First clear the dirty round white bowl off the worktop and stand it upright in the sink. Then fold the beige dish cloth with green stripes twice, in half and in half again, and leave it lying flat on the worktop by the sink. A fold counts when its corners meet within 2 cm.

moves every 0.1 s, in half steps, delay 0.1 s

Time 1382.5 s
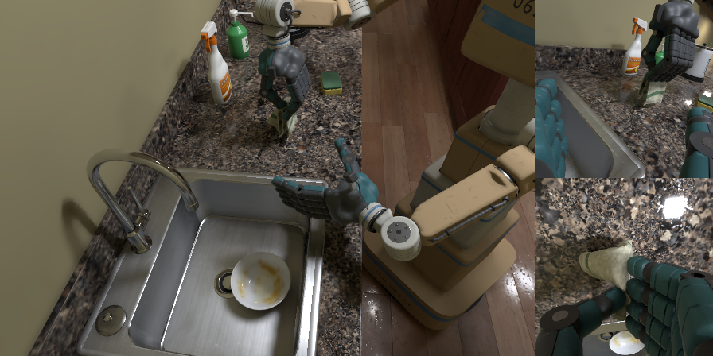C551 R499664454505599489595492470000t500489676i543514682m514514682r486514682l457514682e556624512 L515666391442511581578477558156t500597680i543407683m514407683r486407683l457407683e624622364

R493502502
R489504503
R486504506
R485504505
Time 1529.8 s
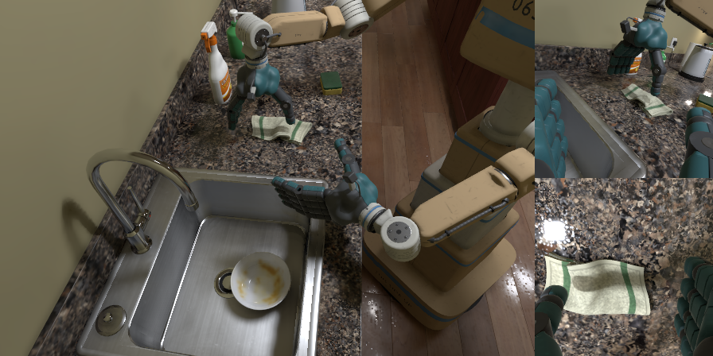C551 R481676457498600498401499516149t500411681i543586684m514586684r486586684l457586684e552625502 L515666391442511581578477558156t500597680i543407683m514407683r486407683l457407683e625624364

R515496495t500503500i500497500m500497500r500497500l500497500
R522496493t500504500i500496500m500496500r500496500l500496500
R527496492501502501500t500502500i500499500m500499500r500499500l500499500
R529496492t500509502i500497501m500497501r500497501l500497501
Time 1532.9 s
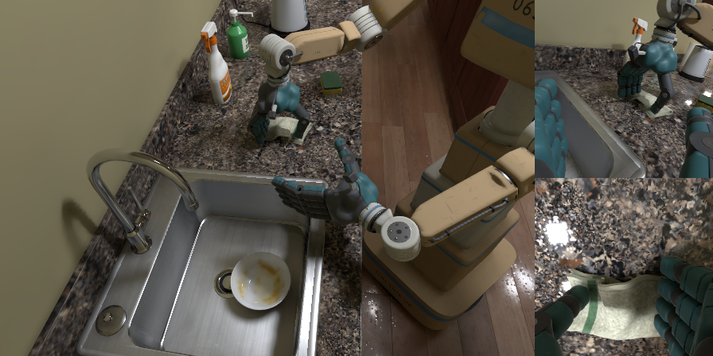C551 R494688453498600500402498520087t500442680i543555683m514555683r486555683l457555683e562635501 L515666391442511581578477558156t500597680i543407683m514407683r486407683l457407683e625624364

R503502503t500495500i500503500m500503500r500503500l500503500
R500502503i500502500m500502500
R500502503t500492500i500505500m500505500r500507500l500507500
R500502503501500501500t500494500i500502500m500502500r500505500l500505500
R497502503t500490500i500505500m500505500r500509500l500509500
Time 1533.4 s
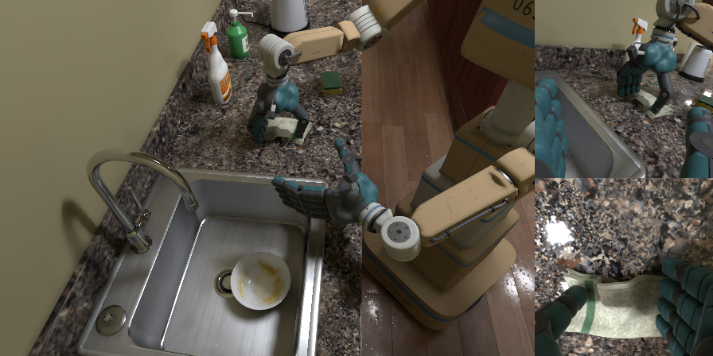C551 R493688453499600500402499520095t500438680i543559683m514559683r486559683l457559683e562635501 L515666391442511581578477558156t500597680i543407683m514407683r486407683l457407683e624624364

R497502500t500493500i500502500m500502500r500506500l500506500
R499502501t500490500i500505500m500505500r500510500l500510500
R499500501t500493500i500502500m500502500
R499500501t500490500i500505500m500505500r500511500l500511500
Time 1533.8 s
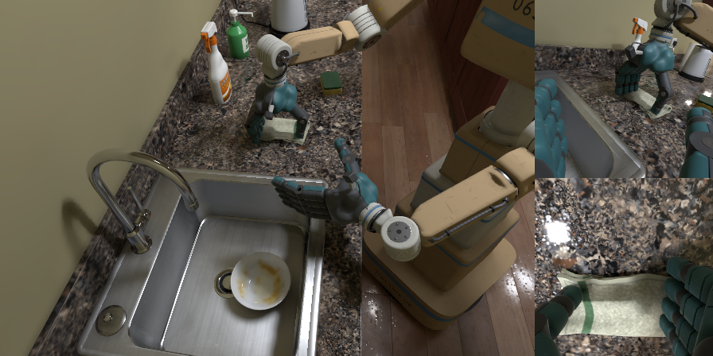C551 R492688453499600500402499520107t500431680i543564683m514564683r486564683l457564683e561634500 L515666391442511581578477558156t500597680i543407683m514407683r486407683l457407683e625624364

R499502501
R497502500t500490499i500504500m500504500r500512499l500512499
Rt500490499i500503500m500503500r500511499l500511499
R500502500t500490499i500503500m500503500r500512499l500512499
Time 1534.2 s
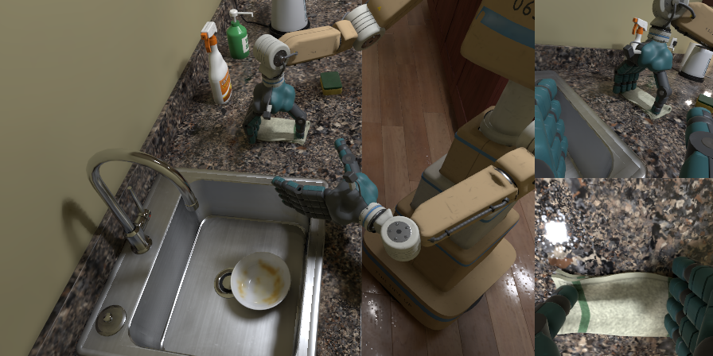C551 R491688453499600500402499520121t500425680i543571684m514571684r486571683l457571683e560634500 L515666391442511581578477558156t500597680i543407683m514407683r486407683l457407683e625624364

R499500501t500490499i500502500m500502500r500512499l500512499
R499500501t500491499i500501500m500501500r500511499l500511499
R499500501
Rt500501500r500501500l500501500
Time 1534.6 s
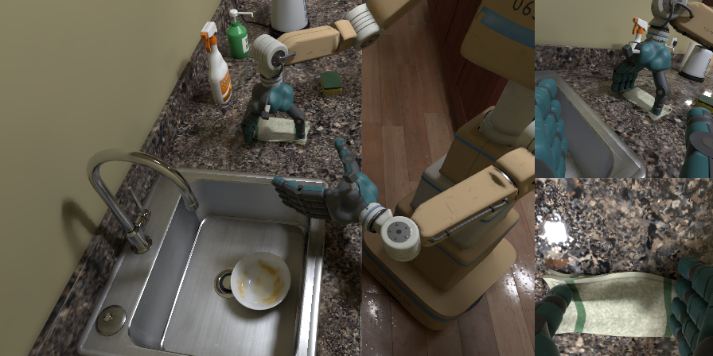C551 R489688454499600500402499520136t500417680i543578683m514578683r486578683l457578683e559633499 L515666391442511581578477558156t500597680i543407683m514407683r486407683l457407683e625624364

Rt500504500r500498500l500498500
R504500501500500500500t500505500r500497500l500497500
Rt500504501
hold
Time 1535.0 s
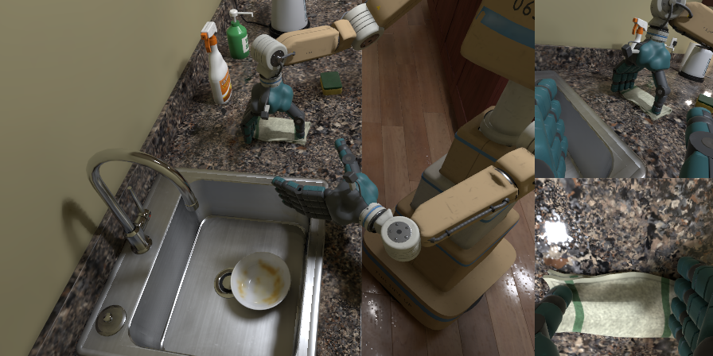C551 R489688454499600500402499519131t500419680i543576683m514576683r486576683l457576683e559633499 L515666391442511581578477558156t500597680i543407683m514407683r486407683l457407683e625624364

Rt500504501r500499500l500499500
Ri500498500m500498500
R504496501t500505501r500498500l500498500
R504490501
R504484501
R503476500t500502500
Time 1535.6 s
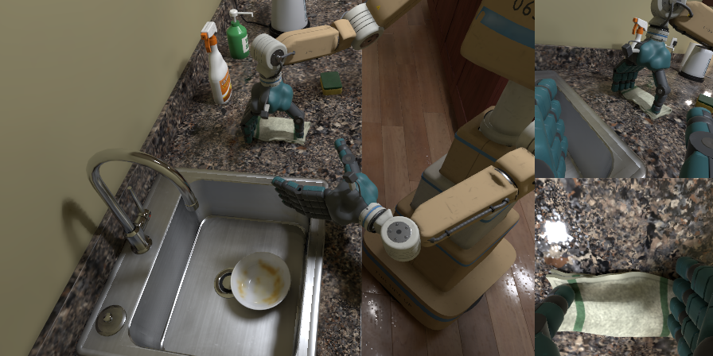C551 R489687454499600500402499519127t500422680i543574683m514574683r486574683l457574683e559633500 L515666391442511581578477558156t500597680i543407683m514407683r486407683l457407683e625624364

R503470500499500501500t500499500i500501500m500501500r500501500l500501500
R501468501i500502500m500502500r500502500l500502500
R497468506499498501500t500491499i500508500m500508500r500508500l500508500
R493470507497498503500t500497499i500502500m500502500r500502500l500502500
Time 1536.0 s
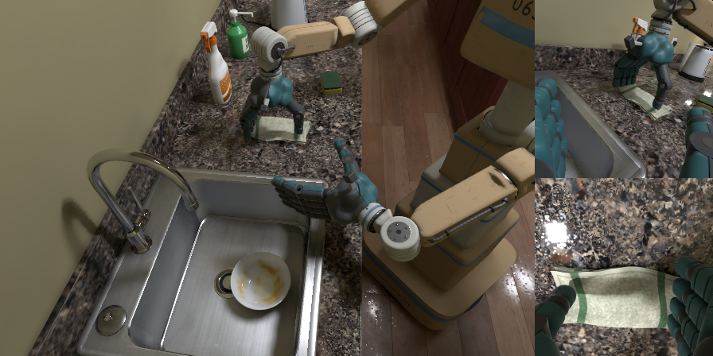C551 R489683454498600500402498519126t500423681i543575683m514575683r486575683l457575683e558631501 L515666391442511581578477558156t500597680i543407683m514407683r486407683l457407683e625624364

R495474512t500493499i500506500m500506500r500506500l500506500
R498478511497500500500t500497500i500502500m500502500r500502500l500502500
R496482507t500492500i500507500m500507500r500507500l500507500
R497486506t500492500i500507500m500507500r500507500l500507500
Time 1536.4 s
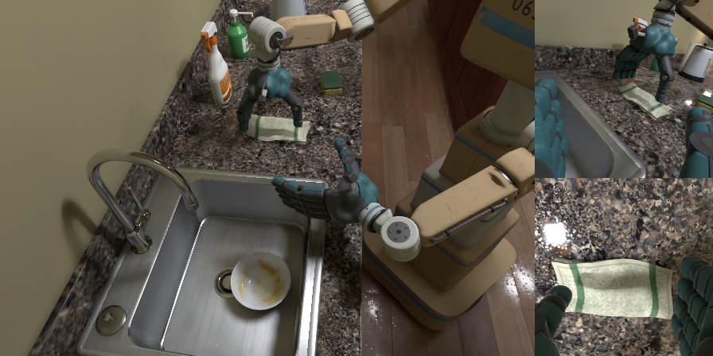C551 R488678456497600498402498519138t500417680i543581683m514581683r486581683l457581683e557629505 L515666391442511581578477558156t500597680i543407683m514407683r486407683l457407683e625624364

Rt500493500i500506500m500506500r500506500l500506500
R501494501
hold
hold
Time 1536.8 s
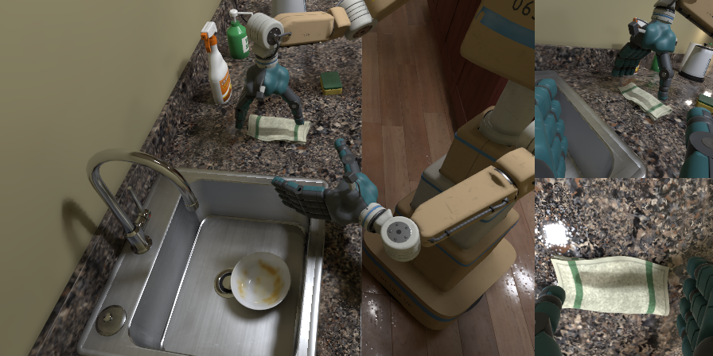C551 R487676457497600498402498519154t500409680i543588683m514588683r486588683l457588683e556628505 L515666391442511581578477558156t500597680i543407683m514407683r486407683l457407683e625624364

R506498497t500504500i500496500m500496500r500496500l500496500
R510500495t500504502i500498501m500498501r500498501l500498501
R512504492501502499500t500511504i500495502m500495502r500495502l500495502
R514508491t500504500i500496500m500496500r500496500l500496500
R514510491503504497500t500508499i500490499m500490499r500490499l500490499
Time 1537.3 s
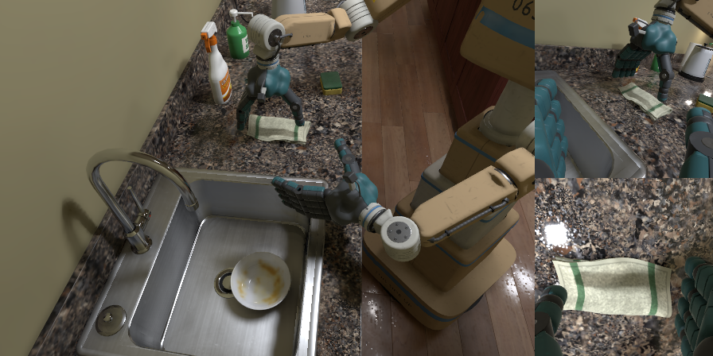C551 R488677456498600498402498519148t500412681i543586684m514586684r486586684l457586684e556629504 L515666391442511581578477558156t500597680i543407683m514407683r486407683l457407683e625624364

R513512495503504497500t500507498i500491499m500491499r500491499l500491499
R508514497t500509499i500489500m500489500r500489500l500489500
R506516500t500510499i500488500m500488500r500488500l500488500
R504516501501500499500t500510500i500488500m500488500r500488500l500488500
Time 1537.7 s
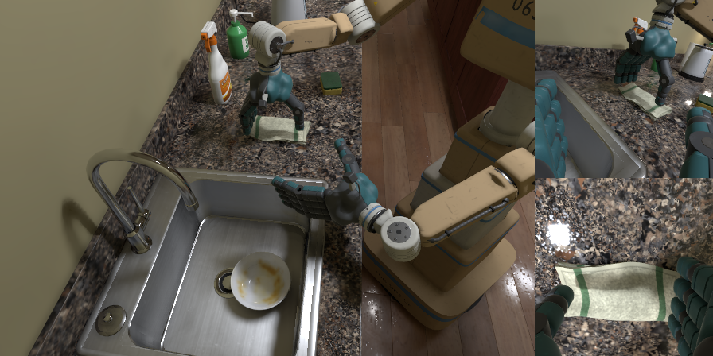C551 R490681455500600499402500521125t500423681i543573684m514573684r486573684l457573684e558631502 L515666391442511581578477558156t500597680i543407683m514407683r486407683l457407683e625624364

R503514500t500511500i500489500m500489500r500489500l500489500
R503508497t500511500i500490500m500490500r500490500l500490500
R503504500t500510500i500495500m500495500r500495500l500495500
R503504503t500504500i500496500m500496500r500496500l500496500
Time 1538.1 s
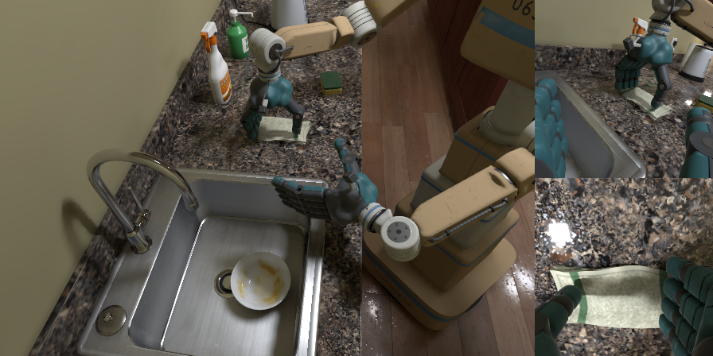C551 R490685455501600500402501521103t500432681i543561684m514561684r486561684l457561684e558631501 L515666391442511581578477558156t500597680i543407683m514407683r486407683l457407683e625624364

R503506503t500504500
R503506500
R503506500t500507500i500497500m500497500r500497500l500497500
R503506500t500499500i500500499m500500499r500500499l500500499
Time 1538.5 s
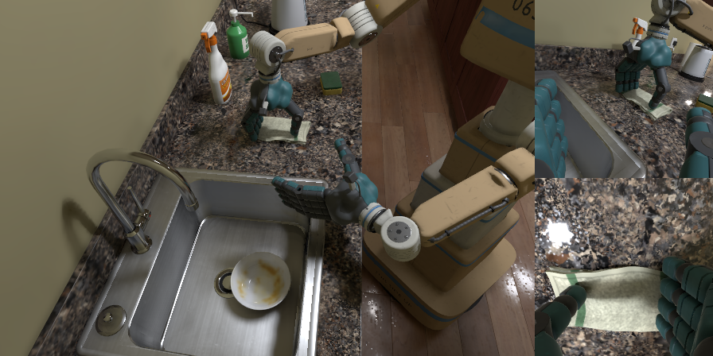C551 R489687455500600500402500521094t500438681i543558684m514558684r486558684l457558684e559632500 L515666391442511581578477558156t500597680i543407683m514407683r486407683l457407683e625624364

R503506500t500503500i500498500m500498500r500498500l500498500
Rt500506500i500497500m500497500r500497500l500497500
Rt500505499
Rt500504500
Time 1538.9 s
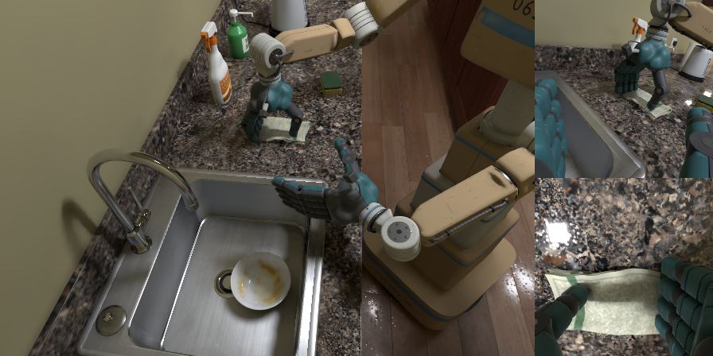C551 R489688455500600500402500521089t500441681i543556683m514556683r486556683l457556683e559632500 L515666391442511581578477558156t500597680i543407683m514407683r486407683l457407683e625624364

Ri500498500m500498500r500498500l500498500
Ri500497500m500497500r500497500l500497500
Rt500501500i500498500m500498500r500498500l500498500
hold
R506502500t500499500i500501500m500501500r500501500l500501500
R508502500i500502500m500502500r500502500l500502500
R510500498t500493500i500507500m500507500r500507500l500507500
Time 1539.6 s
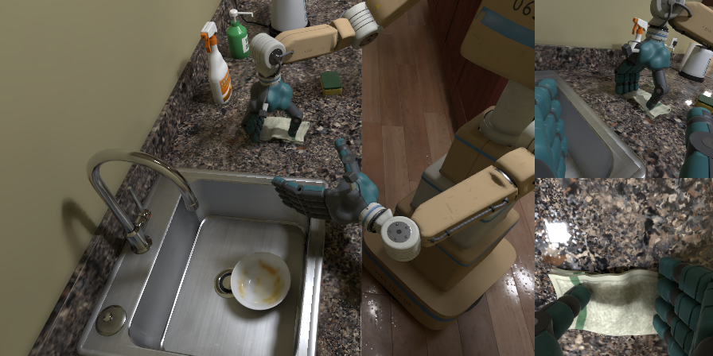C551 R489688455500600500402500521085t500442680i543554683m514554683r486554683l457554683e559632500 L515666391442511581578477558156t500597680i543407683m514407683r486407683l457407683e625624364

R510500498t500497500i500503500m500503500r500503500l500503500
R510502498t500491500i500507500m500508500r500508500l500508500
R510502498t500495500i500502500m500504500r500504500l500504500
R510502498t500489500i500507500m500510500r500510500l500510500
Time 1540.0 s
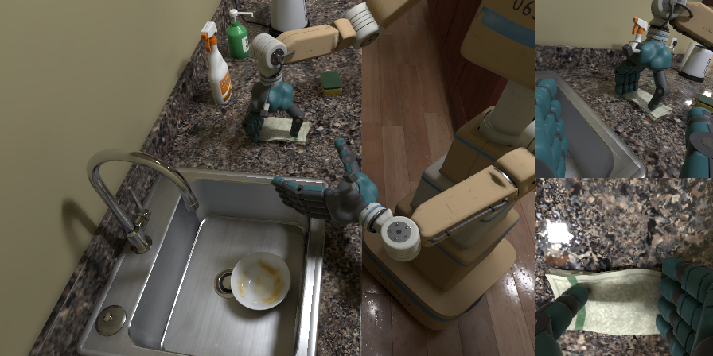C551 R490688455500600500402500521094t500439680i543558683m514558683r486558683l457558683e559633500 L515666391442511581578477558156t500597680i543407683m514407683r486407683l457407683e625624364

R508502500t500490500m500509500r500509500l500509500
Rt500490499m500509500r500509500l500509500
Rt500491499
hold
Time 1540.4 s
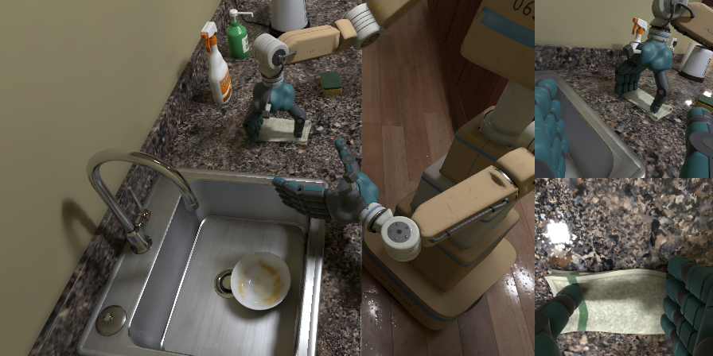C551 R491688454500600500402500521108t500432681i543566684m514566684r486566684l457566684e560633500 L515666391442511581578477558156t500597680i543407683m514407683r486407683l457407683e625624364

Rt500497500i500500499m500503500r500503500l500503500
Rt500503500i500499500m500500499r500500499l500500499
Rm500499500r500499500l500499500
Rt500504500
R506500500t500505500i500498500m500498500r500498500l500498500
R506496500
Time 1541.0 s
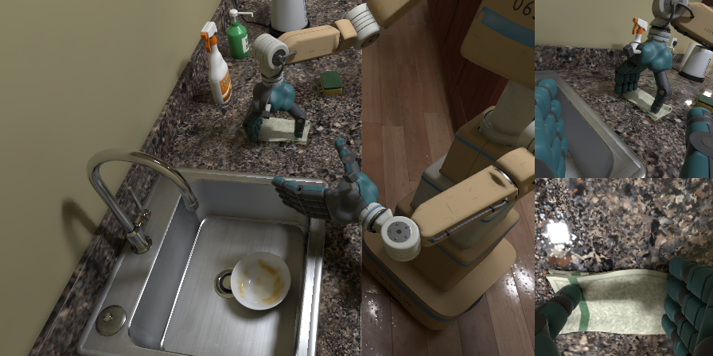C551 R491688454500600500402500521110t500431680i543566683m514566683r486566683l457566683e560633500 L515666391442511581578477558156t500597680i543407683m514407683r486407683l457407683e624624364

R506490500
R504482501i500498500m500498500r500498500l500498500
R503476503
R503470500499500501500t500498500i500502500m500502500r500502500l500502500
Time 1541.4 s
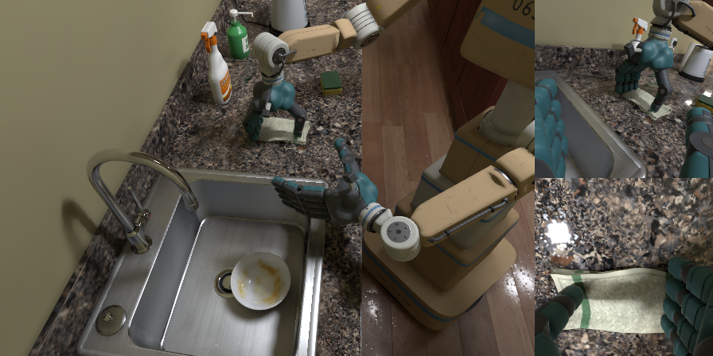C551 R491687454500600500402500521105t500434680i543565683m514565683r486565683l457565683e560633501 L515666391442511581578477558156t500597680i543407683m514407683r486407683l457407683e625624364

R503468500t500497500i500502500m500502500r500502500l500502500
R500470503499498501500t500490500i500508500m500508500r500508500l500508500
R497474503499498501500t500496500i500502500m500502500r500502500l500502500
R499480501499498501500t500492500i500506500m500506500r500506500l500506500
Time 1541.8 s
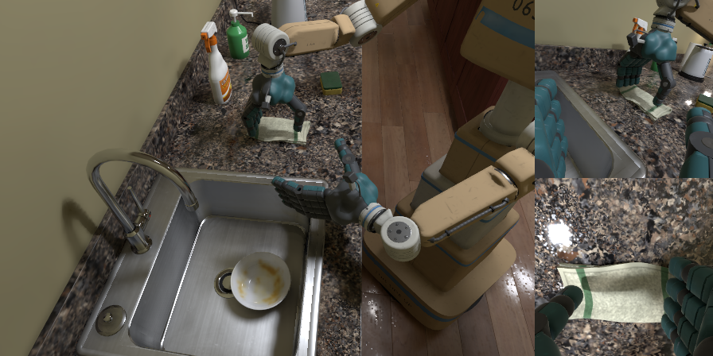C551 R491681455499600499402499521110t500431680i543567683m514567683r486567683l457567683e558631503 L515666391442511581578477558156t500597680i543407683m514407683r486407683l457407683e625624364

R500486500t500489500i500509500m500509500r500509500l500509500
Rt500487500i500512500m500512500r500512500l500512500
hold
hold
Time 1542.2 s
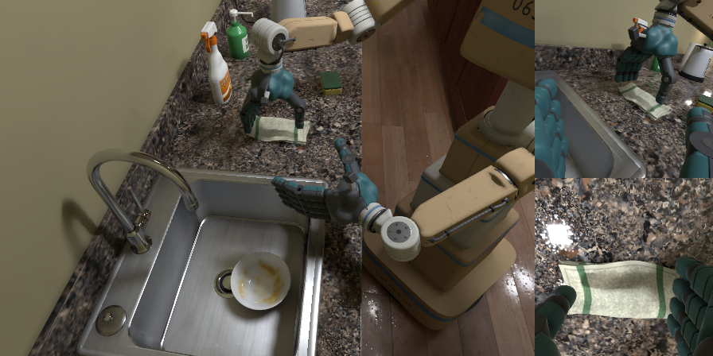C551 R490678455498600499402499520133t500419680i543578684m514578684r486578684l457578684e558630503 L515666391442511581578477558156t500597680i543407683m514407683r486407683l457407683e625624364

hold
R501496499t500504500i500496500m500496500r500496500l500496500
R500498497t500505501i500498500m500498500r500498500l500498500
R498498496t500502500
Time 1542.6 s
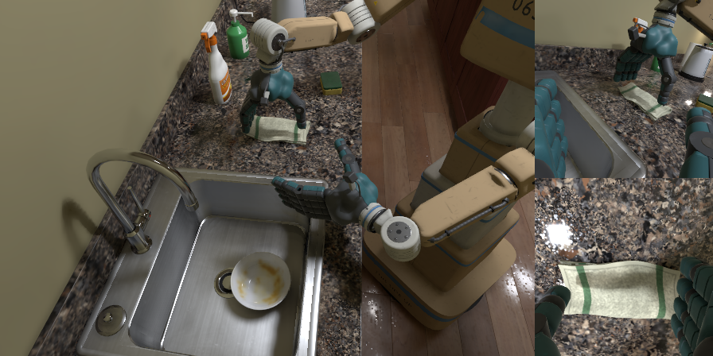C551 R490679454499600499402499520134t500418680i543578684m514578684r486578684l457578684e557630503 L515666391442511581578477558156t500597680i543407683m514407683r486407683l457407683e625624364

R497500497t500506500i500495500m500495500r500495500l500495500
R497502494501500501500t500511500i500489500m500489500r500489500l500489500
R498504493t500511500i500488500m500488500r500488500l500488500
R498504493501498501500t500511500i500488500m500488500r500488500l500488500
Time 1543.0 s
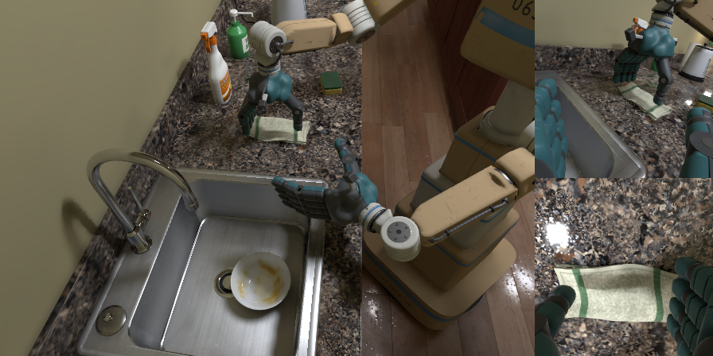C551 R489680454498600499402499520121t500424681i543572684m514572684r486572684l457572684e557630501 L515666391442511581578477558156t500597680i543407683m514407683r486407683l457407683e625624364

R500504497t500511500i500488500m500488500r500488500l500488500
R501504499t500511500i500488500m500488500r500488500l500488500
R503506500500500500500t500511500i500488500m500488500r500488500l500488500
R504508501t500511500i500488500m500488500r500488500l500488500
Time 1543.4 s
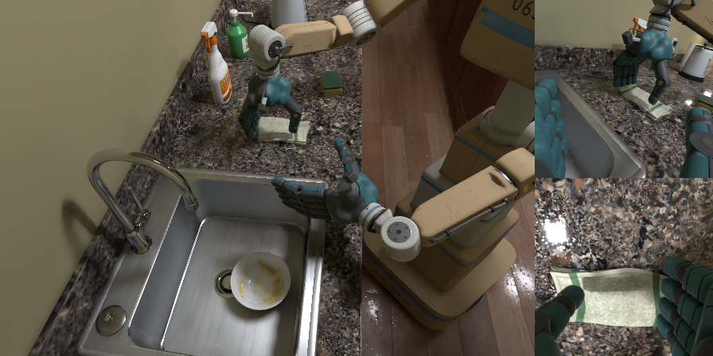C551 R488682453498600500402498519096t500436681i543557684m514557684r486557684l457557684e557630500 L515666391442511581578477558156t500597680i543407683m514407683r486407683l457407683e625624364

R503508500t500511500i500488500m500488500r500488500l500488500
R503506500t500511500i500488500m500488500r500488500l500488500
R506506500t500512500i500488500m500488500r500488500l500488500
R506504500t500512500i500495500m500495500r500495500l500495500
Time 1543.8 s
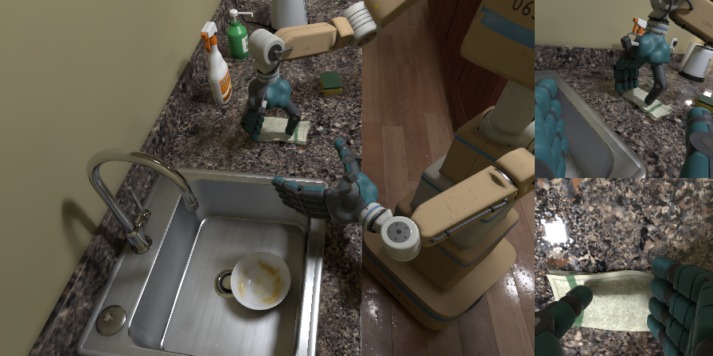C551 R488684453498600500402499519071t500447681i543543684m514543684r486543684l457543684e557631499 L515666391442511581578477558156t500597680i543407683m514407683r486407683l457407683e625624364

R506502500t500512500i500495500m500495500r500495500l500495500
Rt500505499
R503498500t500502500
Rt500502500
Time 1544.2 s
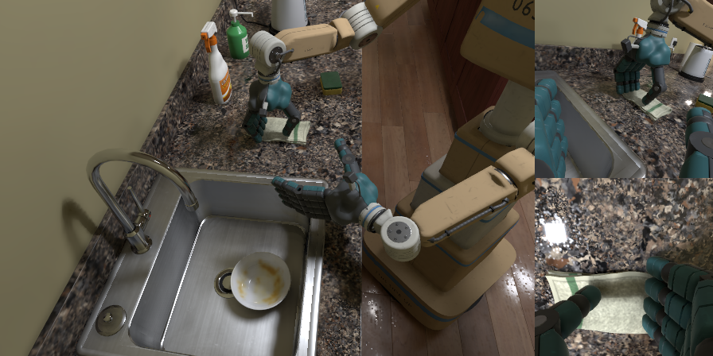C551 R488685453498600500402498519055t500457680i543537684m514537684r486537684l457537684e558632499 L515666391442511581578477558156t500597680i543407683m514407683r486407683l457407683e625624364

Rt500509498i500496499m500496499r500496499l500496499
R501500501t500502500i500499500m500499500r500499500l500499500
R501504501t500503500i500498500m500498500r500498500l500498500
R503506500t500500501i500502500m500502500r500502500l500502500
R506504500i500501500m500501500r500501500l500501500
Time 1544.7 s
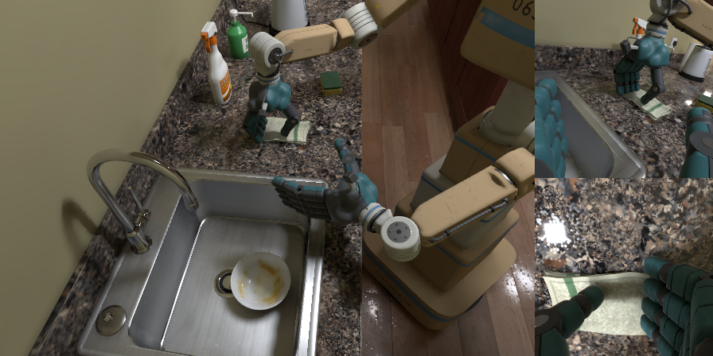C551 R488686453498600500402498519050t500460680i543535684m514535684r486535684l457535684e558632499 L515666391442511581578477558156t500597680i543407683m514407683r486407683l457407683e625624364

R506502500
R506502500
R504504501t500499500
R504506501r500501500l500501500
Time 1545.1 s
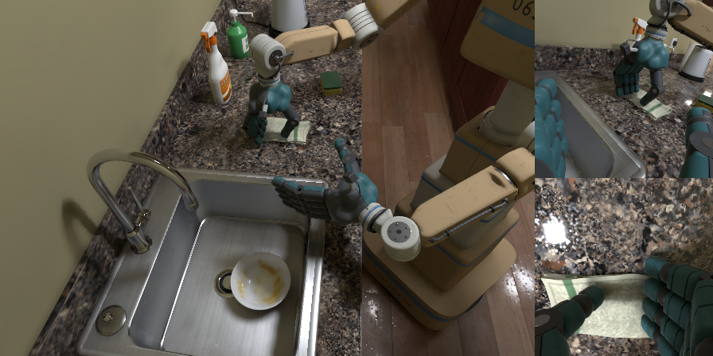C551 R488688453498600500402498519049t500461680i543536683m514536683r486536683l457536683e559632499 L515666391442511581578477558156t500597680i543407683m514407683r486407683l457407683e625624364

hold
Rt500498500
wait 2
R503502500t500501500r500499500l500499500
R501502501t500505500i500498500m500498500r500498500l500498500
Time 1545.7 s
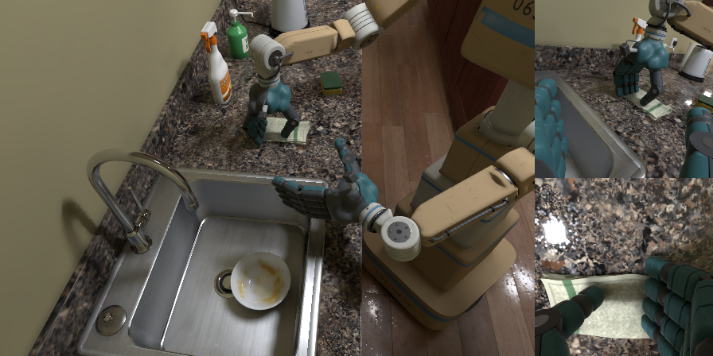C551 R488688453499600500402499519050t500461680i543536683m514536683r486536683l457536683e558632498 L515666391442511581578477558156t500597680i543407683m514407683r486407683l457407683e624624364

R500502503t500510498i500496499m500496499r500496499l500496499
R500502503500500500500t500515497i500494499m500494499r500494499l500494499
R500502503t500518495i500492498m500492498r500492498l500492498
R500500503t500515496i500492499m500492499r500492499l500492499
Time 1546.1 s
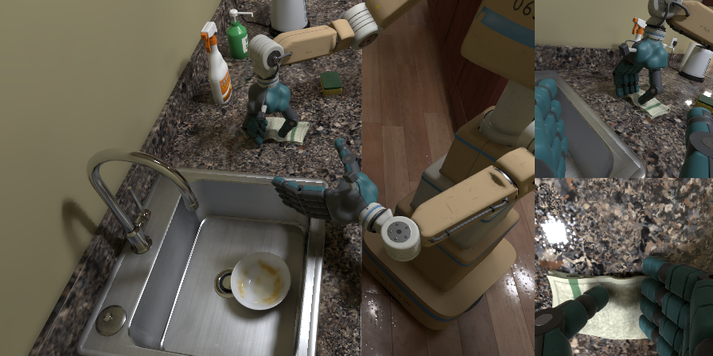C551 R487688453499600500402499519034t500472678i543531682m514531682r486531682l457531682e558632498 L515666391442511581578477558156t500597680i543407683m514407683r486407683l457407683e624624364

R499500501i500493499m500493499r500493499l500493499
Rt500506499i500495500m500495500r500495500l500495500
R500498500t500502501
R500498500499500499500t500500502
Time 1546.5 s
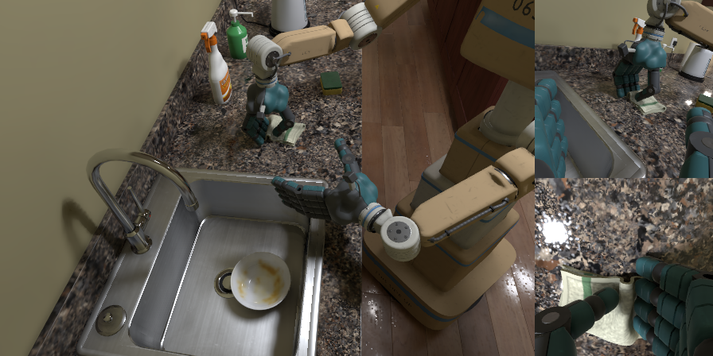C551 R486688454499600500402499519018t500481675i543525682m514525682r486525682l457525682e558631498 L515666391442511581578477558156t500597680i543407683m514407683r486407683l457407683e625624364

R499498501t500499502i500499501m500499501r500499501l500499501
Rt500499502i500499501m500499501r500499501l500499501
R499498501i500499501m500499501r500499501l500499501
R499498501500500497500t500501500i500498500m500498500r500498500l500498500
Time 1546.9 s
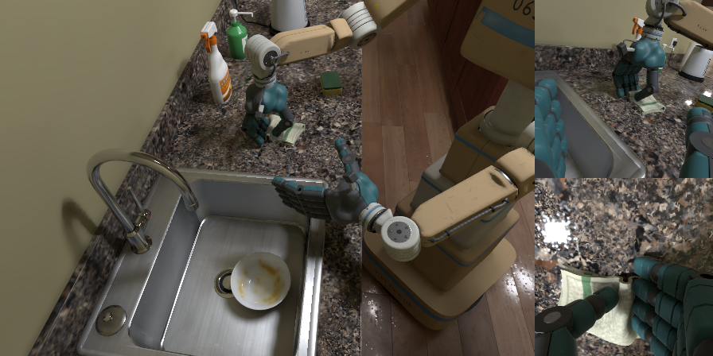C551 R486688454499600500402499519017t500480678i543523682m514523682r486523682l457523682e557631498 L515666391442511581578477558156t500597680i543407683m514407683r486407683l457407683e625624364

R499500501t500502500
R499500501t500503499i500498500m500498500r500498500l500498500
R499498501t500505499i500498500m500498500r500498500l500498500
R497498503499500499500t500507498i500497500m500497500r500497500l500497500
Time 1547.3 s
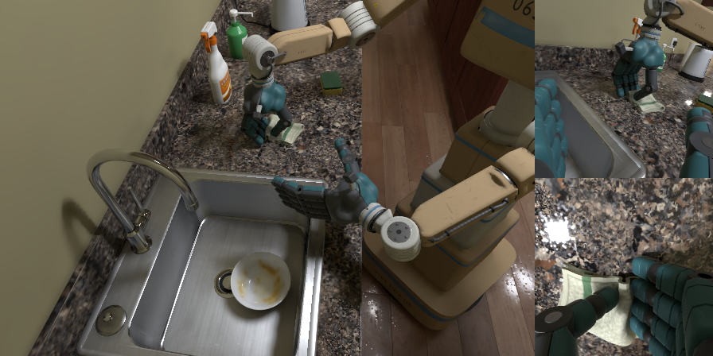C551 R485688454501600500402501519014t500480678i543520682m514520682r486520682l457520682e556630497 L515666391442511581578477558156t500597680i543407683m514407683r486407683l457407683e625624364

R496498502t500509497i500496499m500496499r500496499l500496499
Rt500510496i500495499m500495499r500495499l500495499
R500498500499502499500t500509497
R500500500t500509497i500496499m500496499r500496499l500496499
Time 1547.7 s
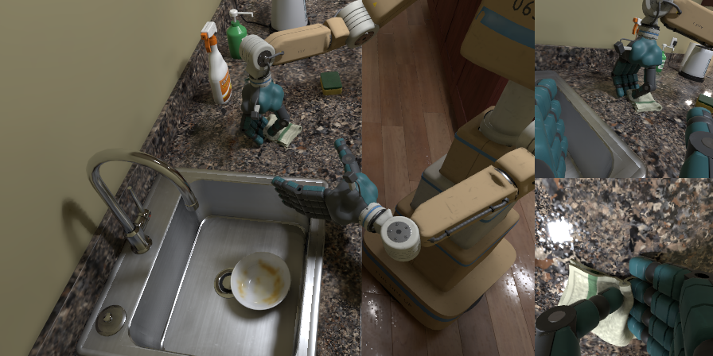C551 R484688454502600500402502519005t500486676i543517681m514517681r486517681l457517681e555629496 L515666391442511581578477558156t500597680i543407683m514407683r486407683l457407683e625624364

R501500501t500510497i500496499m500496499r500496499l500496499
R503500500500500500500i500496499m500496499r500496499l500496499
Rt500510496i500495499m500495499r500495499l500495499
Rt500511496
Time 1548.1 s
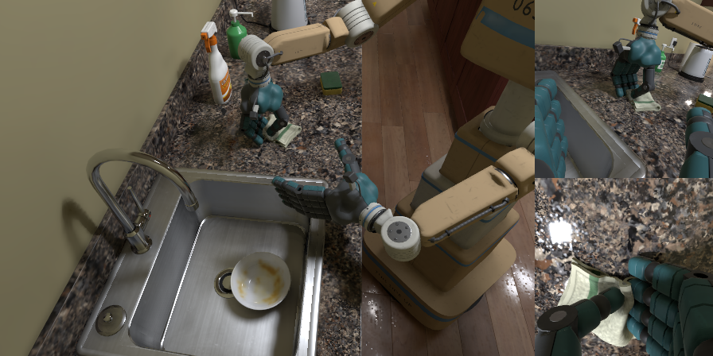C551 R483688454502600500402502519003t500487676i543516682m514516682r486516682l457516682e554628496 L515666391442511581578477558156t500597680i543407683m514407683r486407683l457407683e625624364

hold
R504500501i500494499m500494499r500494499l500494499
Rt500512495
hold
Rt500513495i500494498m500494498r500494498l500494498
hold
Ri500494498m500494498r500494498l500494498
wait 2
R504496501
R504490501500500500500
R503482500500500503500i500493498m500493498r500493498
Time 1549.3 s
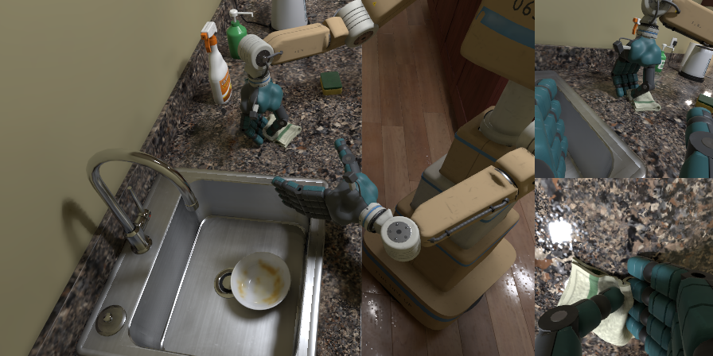C551 R483688454502600500402502519002t500487677i543515682m514515682r486515682l457515682e554628496 L515666391442511581578477558156t500597680i543407683m514407683r486407683l457407683e625624364

R501474499500500506500l500493498
R501466499500500506500
R500464500500498506500t500514494
R499464499500498508500
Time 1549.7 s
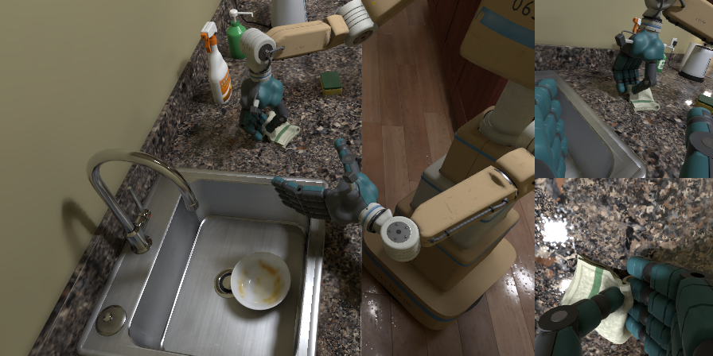C551 R483683454499600500402499519002t500487677i543515683m514515683r486515683l457515683e554628497 L515666391442511581578477558156t500597680i543407683m514407683r486407683l457407683e625624364

R500464497500498511500
R497462497500496511500
R494460497499494513500
R493462499498492514500l500493497
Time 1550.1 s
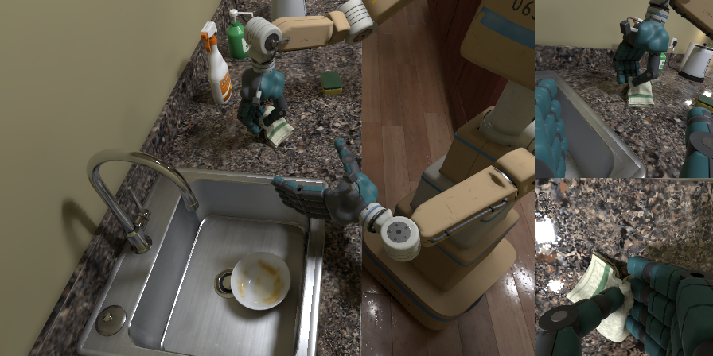C551 R481675453490600500402490516002t500487677i543515683m514515683r486515683l457515683e555628500 L515666391442511581578477558156t500597680i543407683m514407683r486407683l457407683e625624364

R491464498499492516500
R490468496499494516500
R488474495498494514500m500492497r500492497
R488476495498490514500i500492497
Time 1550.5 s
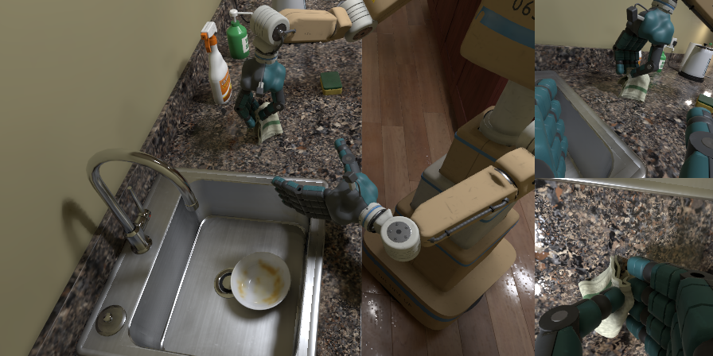C551 R479669453479598498403479511002t500487677i543515683m514515683r486515683l457515683e555628503 L515666391442511581578477558156t500597680i543407683m514407683r486407683l457407683e625624364

R486478495496488516500
R483480495495488517500
R480482492495488517500
R480482489496488519500
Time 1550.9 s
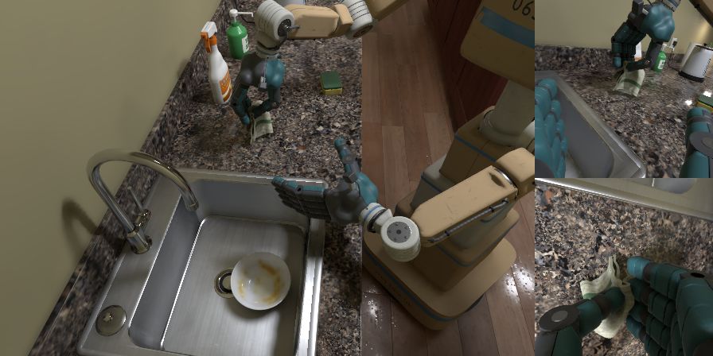C551 R474665452468595493405468503001t500488677i543515683m514515683r486515683l457515683e556628506 L515666391442511581578477558156t500597680i543407683m514407683r486407683l457407683e625624364

R478484488495488520500
R480488487494488519500
R481490488495488517500
R484492488496486516500
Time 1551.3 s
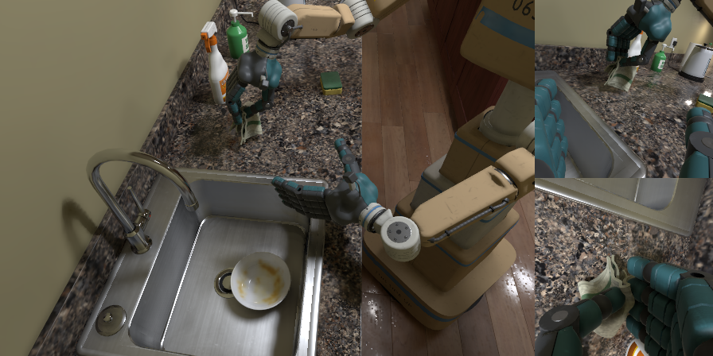C551 R469663449457589487410456496001t500488677i543515683m514515683r486515683l457515683e558629509 L515666391442511581578477558156t500597680i543407683m514407683r486407683l457407683e625624364

R487494491496484516500
R488496489496484513500
R490496488496482513500
R491498486496482513500
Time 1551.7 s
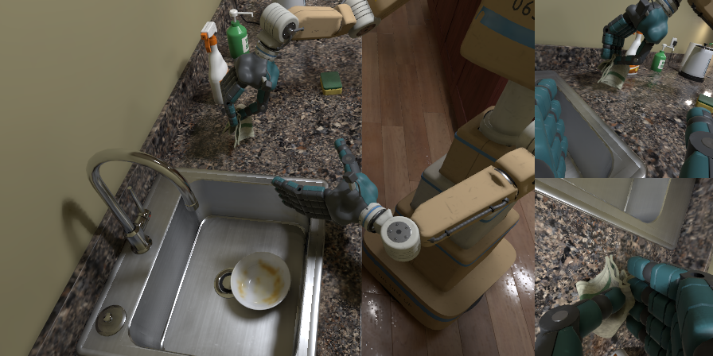C551 R464662446450583478417446485000t500488677i543515683m514515683r486515683l457515683e560630511 L515666391442511581578477558156t500597680i543407683m514407683r486407683l457407683e625624364

R494500489498482514500
R494500489498482514500
R492500488496484513500
R494502489498486511500
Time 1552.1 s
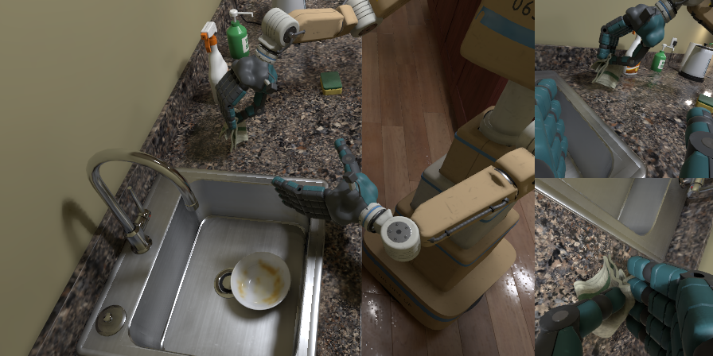C551 R462663443446579470424439477000t500489677i543515683m514515683r486515683l457515683e561631513 L515666391442511581578477558156t500597680i543407683m514407683r486407683l457407683e625624364

R497500492499486510500
R500498492498490509500
R500498494497492506500
hold
